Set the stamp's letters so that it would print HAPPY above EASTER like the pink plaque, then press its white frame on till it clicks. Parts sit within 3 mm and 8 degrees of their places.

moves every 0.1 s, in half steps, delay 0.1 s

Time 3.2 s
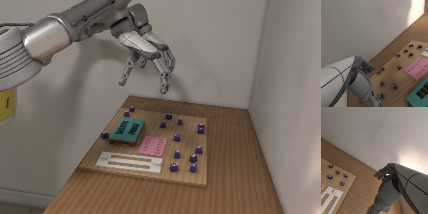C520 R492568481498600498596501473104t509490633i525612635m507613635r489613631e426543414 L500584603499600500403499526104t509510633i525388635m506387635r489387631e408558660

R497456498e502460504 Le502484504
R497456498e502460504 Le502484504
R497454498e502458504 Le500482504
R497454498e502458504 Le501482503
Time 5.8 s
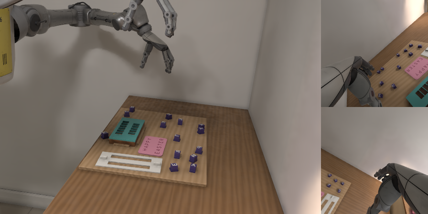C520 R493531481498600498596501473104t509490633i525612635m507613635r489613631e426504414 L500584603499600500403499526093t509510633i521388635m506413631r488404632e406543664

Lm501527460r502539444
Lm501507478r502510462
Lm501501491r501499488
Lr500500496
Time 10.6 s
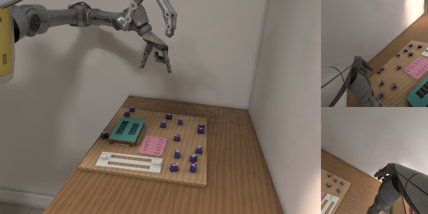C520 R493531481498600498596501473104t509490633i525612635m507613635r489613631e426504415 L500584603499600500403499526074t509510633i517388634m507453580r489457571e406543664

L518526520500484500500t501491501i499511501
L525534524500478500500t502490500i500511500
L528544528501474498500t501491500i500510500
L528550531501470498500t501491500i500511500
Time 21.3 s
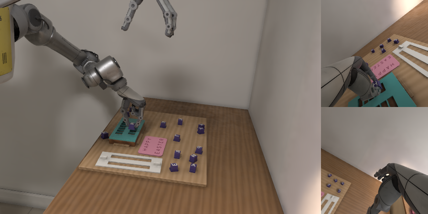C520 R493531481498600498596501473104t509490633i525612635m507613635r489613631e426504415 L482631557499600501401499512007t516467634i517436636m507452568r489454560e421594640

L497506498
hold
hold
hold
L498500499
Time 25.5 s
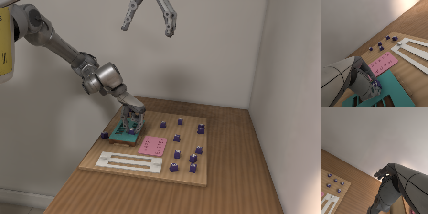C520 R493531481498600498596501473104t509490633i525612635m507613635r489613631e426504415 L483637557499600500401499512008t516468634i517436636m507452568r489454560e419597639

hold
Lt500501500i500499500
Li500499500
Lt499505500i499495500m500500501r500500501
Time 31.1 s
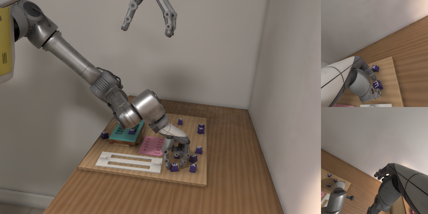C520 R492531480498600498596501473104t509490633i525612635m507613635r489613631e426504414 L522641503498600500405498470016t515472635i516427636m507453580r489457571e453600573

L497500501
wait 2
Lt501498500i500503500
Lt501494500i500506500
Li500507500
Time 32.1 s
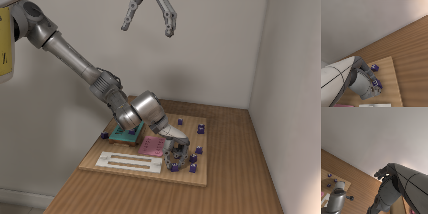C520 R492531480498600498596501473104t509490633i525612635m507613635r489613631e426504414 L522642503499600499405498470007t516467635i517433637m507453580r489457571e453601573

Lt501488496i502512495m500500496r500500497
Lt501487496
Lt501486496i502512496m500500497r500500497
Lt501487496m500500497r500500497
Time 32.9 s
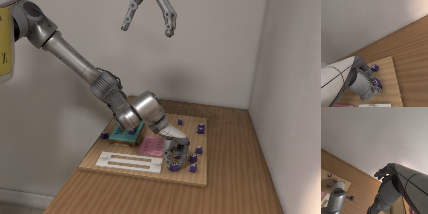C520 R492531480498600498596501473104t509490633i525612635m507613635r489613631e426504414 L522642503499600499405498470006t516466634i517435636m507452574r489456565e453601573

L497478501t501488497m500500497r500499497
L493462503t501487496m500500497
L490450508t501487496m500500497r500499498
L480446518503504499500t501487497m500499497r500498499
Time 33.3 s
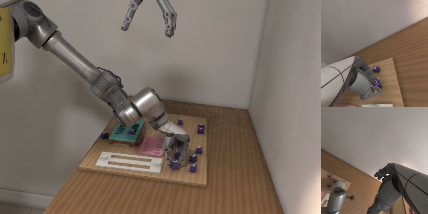C520 R493531480498600498596501473104t509490633i525612635m507613635r489613631e426504414 L522638503499600499405498470006t516466634i517435636m507452570r489455561e453600573

L467448529502510501500
L455458541500512500500e499498553
L451466548500512500500
L446474552501512503500
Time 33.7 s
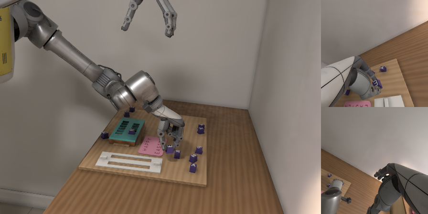C520 R492531480498600498596502473104t509490633i525612635m507613635r489613631e426504414 L515627509500600500403500476007t516466635i517435636m507451568r489453560e454599582

L445480553501510503500
L444486555502510501500
L443488557502510501500e476504565
L445490558501508503500
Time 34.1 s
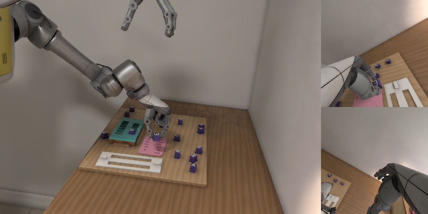C520 R492531480498600498596502473104t509490633i525612635m507613635r489613631e426504414 L504622521500600500401500484007t516466635i517435636m507451567r489453560e449601595

L445492558501508503500
L444494555501510503500
L442496554502510501500e467496564
L442500551502510501500
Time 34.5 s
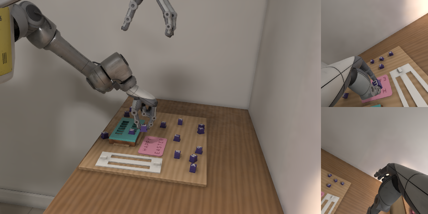C520 R492531481498600498596501473104t509490633i525612635m507613635r489613631e426504414 L492620533499600499400499490007t516466635i517435636m507451567r489453560e442602610

L442500551501510503500
L445500553501512503500
L447502554502514501500
L448514553502518501500
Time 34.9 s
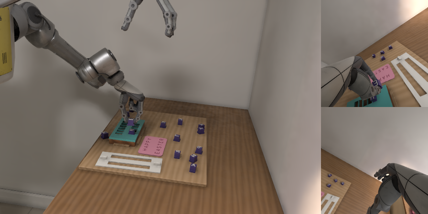C520 R492531481498600498596502473104t509490633i525612635m507613635r489613631e426504414 L480620544499600500400499498007t516466635i517435636m507451567r489453560e432601624

L454528550500520500500
L469542533500514500500
L483550513
L492546502
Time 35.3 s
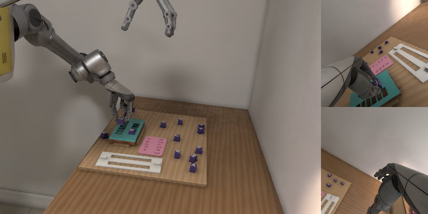C520 R492531481498600498596501473104t509490633i525612635m507613635r489613631e426504414 L471626555499600500401499511007t516466635i517435636m507451567r489453560e418598639

L496532500
L498516499500500500500
hold
hold
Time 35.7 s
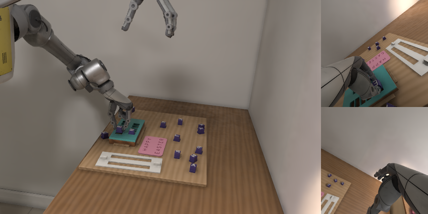C520 R493531480498600498596502473104t509490633i525612635m507613635r489613631e426504414 L470634555499600501401499511007t516466635i517435636m507451567r489453560e414601639

hold
hold
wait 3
L498498496
hold
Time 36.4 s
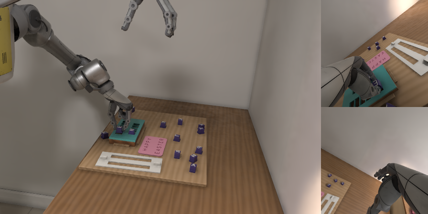C520 R493531481498600498596501473104t509490633i525612635m507613635r489613631e426504414 L470634555499600500401499511007t516466635i517435636m507451567r489453560e414601639

L498498499
hold
L497500501
L495502504
L494504506500498500500
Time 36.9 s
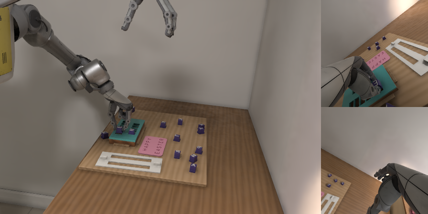C520 R493531481498600498596501473104t509490633i525612635m507613635r489613631e426504414 L470634555499600500401499511007t516466635i517435636m507451567r489453560e414601639

L496504502
hold
L497500498
hold
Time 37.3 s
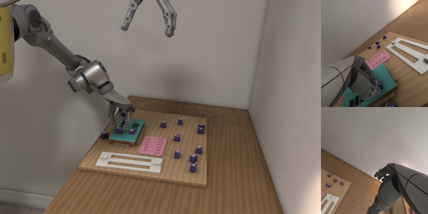C520 R493531481498600498596501473104t509490633i525612635m507613635r489613631e426504414 L470635556499600500401499510007t516466635i517435636m507451567r489453560e413601640

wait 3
L498498499500502500500
L498500499
hold
L497502498e506496501
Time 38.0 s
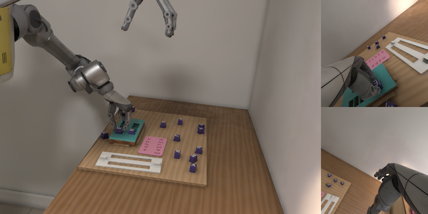C520 R493531481498600498596501473104t509490633i525612635m507613635r489613631e426504414 L470635556499600500401499511006t516466635i517435636m507451567r489453560e413601640

Lt502487496i502512497
L498502499
L498502499
hold
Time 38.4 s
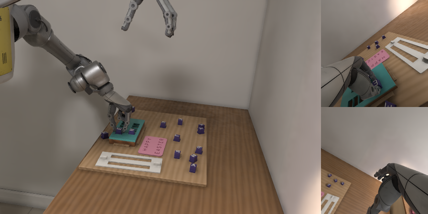C520 R493531481498600498596501473104t509490633i525612635m507613635r489613631e426504415 L470636556499600500401499511006t516465634i517434636m507451567r489453560e413600640

L498502499
L498504499
L498498499
hold
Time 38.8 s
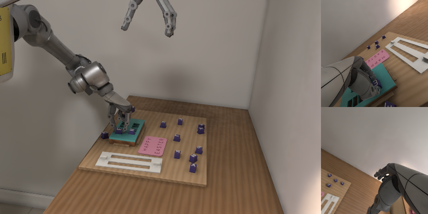C520 R492531481498600498596501473104t509490633i525612635m507613635r489613631e426504415 L470637556499600500401499511006t516465634i517434636m507451567r489453560e413601640

hold
hold
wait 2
Lt501490497i501510497
L497498498t500496499i500504499
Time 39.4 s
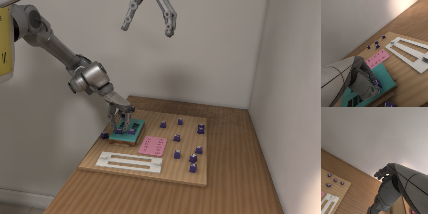C520 R492531481498600498596501473104t509490633i525612635m507613635r489613631e426504415 L470636556499600500401499511006t516465634i517434636m507451567r489453560e413601640

Lt500501500i500499500
hold
Li500499500
Lt500501500i500499500
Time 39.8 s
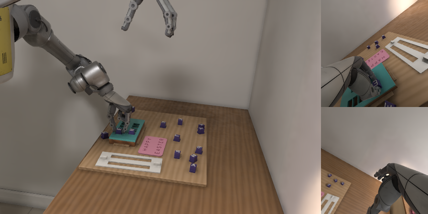C520 R493531481498600498596501473104t509490633i525612635m507613635r489613631e426504415 L470636555499600500401499511009t516467634i517433636m507451567r489453560e413601640

Lt500502500i500497500
Lt499506499i499493499m500500502r500501503
Lt499505500m500504505r500501505
Lt499502500i499497499m500501506r500501506
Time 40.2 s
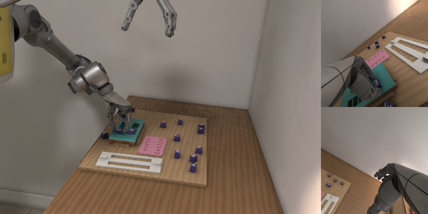C520 R493531481498600498596501473104t509490633i525612635m507613635r489613631e426504415 L470636555499600500401499511014t515470634i517428636m507451568r489454562e413601640

Lt500499500i500501500m500502506r500501506
L497498501m500499507r500501505
Lr500502504
Lm500499504
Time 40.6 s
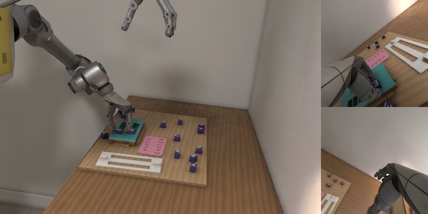C520 R493531481498600498596501473104t509490633i525612635m507613635r489613631e426504415 L470636556499600500401499511014t515471634i516427636m507454577r489455569e413601640

Lm500500502
Lr500500501
hold
L497496498
L497486498
L498474499
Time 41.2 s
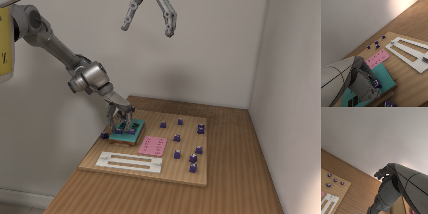C520 R493531481498600498596501473104t509490633i525612635m507613635r489613631e426504415 L470636556499600500401499511014t515471634i516428636m507454580r489456571e413600640

L506464494500498500500
L514458488500496500500
L523462481500484500500
L529472475500472500500
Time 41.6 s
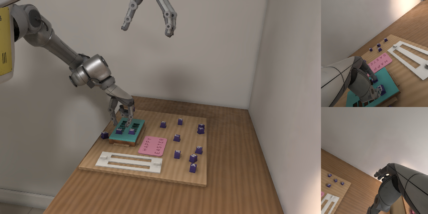C520 R492531481498600498596501473104t509490633i525612635m507613635r489613631e426504415 L472629554499600500400499508014t515471634i516428636m507454580r489456572e417599639

L538480467502466501500
L544484461503466499500
L552488456501466498500e561518413
L555490454501466498500
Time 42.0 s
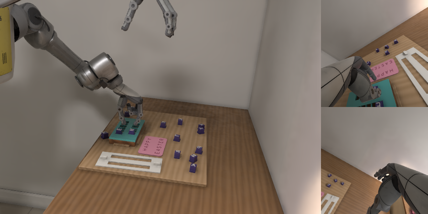C520 R493531481498600498596501473104t509490633i525612635m507613635r489613631e426504415 L481625547498600500401498484014t515471634i516428636m507454580r489456572e428605624

L558492453501468498500
L558494449501470498500e560484422
L559494447500472500500e574450442
L560494450501474498500e576436450
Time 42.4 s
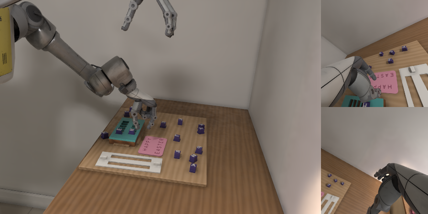C520 R493531481498600498596501473104t509490633i525612635m507613635r489613631e426504415 L495624537498600500408498460014t515471634i516428636m507454580r489456572e441605606

L561496452501474498500e563444445
L561498452498474499500e549460434
L561500452498472499500
L560502454498472499500e530480418
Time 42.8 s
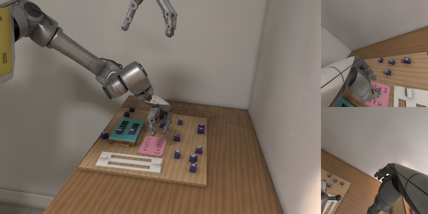C520 R493531481498600498596501473104t509490633i525612635m507613635r489613631e426504415 L509624526498600500418498443014t515471634i516428636m507454580r489456572e455594594

L563502453499472497500
L565502453501472498500
L562506451501470498500
L556510452499468497500
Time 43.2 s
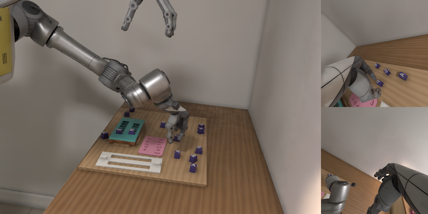C520 R493531480498600498596501473104t509490633i525612635m507613635r489613631e426504415 L524625516498600500433498426014t515471634i516428636m507454580r489456572e461589575

L549512457499466497500
L542512464499466497500
L533516471499466497500
L525518478499468497500
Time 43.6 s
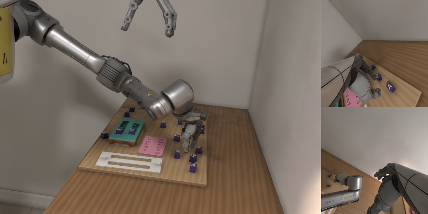C520 R493531480498600498596501473104t509490633i525612635m507613635r489613631e426504415 L535628507498600499454498411014t515471634i516428636m507454580r489456572e462582552

L515522486499474497500
L508528491499480497500
L502530497
L496524502
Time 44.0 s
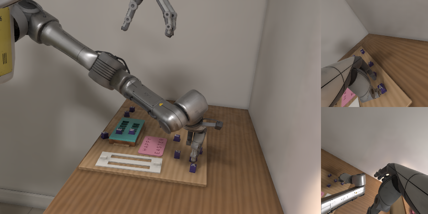C520 R492531480498600498596501473104t509490633i525612635m507613635r489613631e426504415 L539634503498600499471498404014t515471634i516428636m507454580r489456572e459574532

L494514506499500497500
L494504506
hold
hold
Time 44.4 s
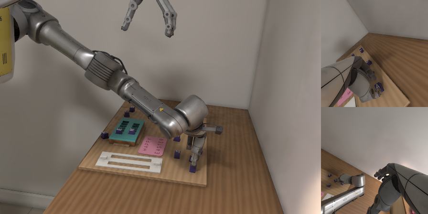C520 R492531480498600498596501473104t509490633i525612635m507613635r489613631e426504415 L540636504499600499472498404014t515471634i516428636m507454580r489456572e457573527

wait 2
L491498507
L489502507
L486506508
L487508506
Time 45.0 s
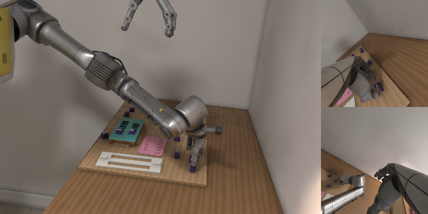C520 R492531480498600498596501473104t509490633i525612635m507613635r489613631e426504414 L539637504499600499471499404014t515471634i516428636m507454580r489456572e457573528

L490508506500500500500
L491506504
L491506504
L491508504e489488472
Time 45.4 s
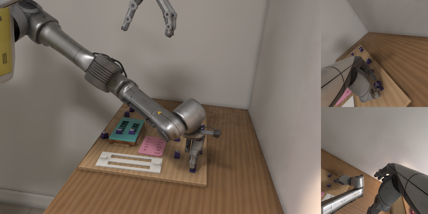C520 R492531480498600498596501473104t509490633i525612635m507613635r489613631e426504414 L538639504499600499472499404014t515471634i516428636m507454580r489456572e456575528

L491508504
L491502504
hold
hold
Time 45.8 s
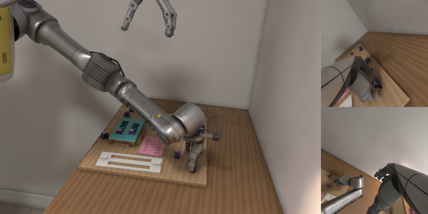C520 R492531480498600498596501473104t509490633i525612635m507613635r489613631e426504414 L538642504499600499472499404014t515471634i516428636m507454580r489456572e455573524

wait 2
Lt500499500i500502500
Lt501496500i500506500
hold
Lt500496500i500506500
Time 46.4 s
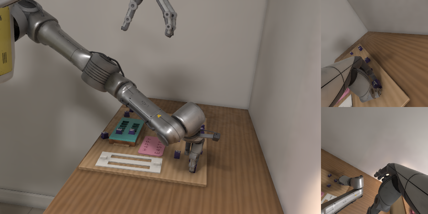C520 R492531480498600498596501473104t509490633i525612635m507613635r489613631e426504414 L538642504499600499472499404012t515470634i517429636m507454580r489456572e454573524

Lt501497501i501506500
Lt500499500i501503499
Lt500495499i501506498m500499499r500500499
Lt501490496i501509496m500500497r500500497
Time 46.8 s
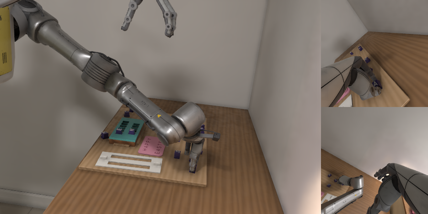C520 R492531480498600498596501473104t509490633i525612635m507613635r489613631e426504414 L538642504499600499472499404007t516467635i517434636m507453580r489456572e455573524

Lt501488496i501510496m500500496
Lt501488497i502511497r500500497
Lt501488497m500500497r500500497
Lt501489497m500500497r500500497
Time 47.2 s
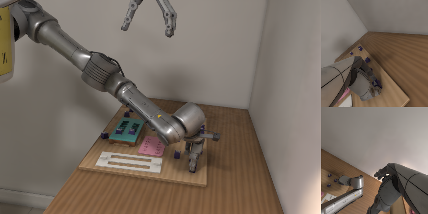C520 R492531480498600498596501473104t509490633i525612635m507613635r489613631e426504414 L538642504499600499472499404006t516466634i517435635m507453576r489456568e454573524

Lt501489497i501512496m500500497r500500497
Lt501489497m500500497r500499497
hold
L490492506t501489497m500500497r500499497
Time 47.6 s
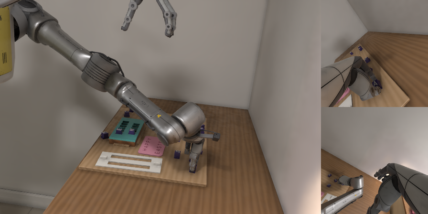C520 R492531480498600498596501473104t509490633i525612635m507613635r489613631e426504414 L538642504499600499472499404006t516466634i517435635m507453573r489456565e454573524

L488482505
L488466509t501489497m500499497r500499497
L486450512
L480448518499506502500
